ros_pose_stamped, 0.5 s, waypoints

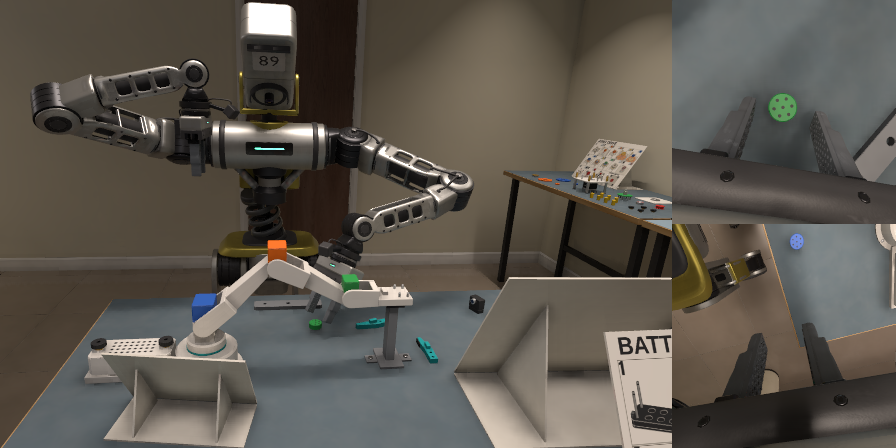R 208 -161 327, 0 0 -100, 100 -6 0, 35. L 371 110 39, 27 -42 -87, -85 -53 -1, 53. Base. Camera 1268 3 513, -95 14 -28, 14 99 4
right_pose: {position: {x: 0.2079, y: -0.1612, z: 0.3270}, orientation: {x: 0.729, y: 0.685, z: 0.000, w: 0.002}}
right_gripper: {position: 0.0350}
left_pose: {position: {x: 0.3713, y: 0.1100, z: 0.0388}, orientation: {x: 0.843, y: -0.470, z: 0.228, w: 0.123}}
left_gripper: {position: 0.0528}
base: {forward: 0.0000, left: 0.0000, turn_left: 0.000}

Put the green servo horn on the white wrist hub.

right_pose: {position: {x: 0.2081, y: -0.1613, z: 0.3270}, orientation: {x: 0.729, y: 0.685, z: 0.000, w: 0.002}}
left_pose: {position: {x: 0.3772, y: 0.1030, z: 0.0207}, orientation: {x: 0.844, y: -0.470, z: 0.228, w: 0.123}}
base: {forward: 0.0001, left: 0.0000, turn_left: 0.000}
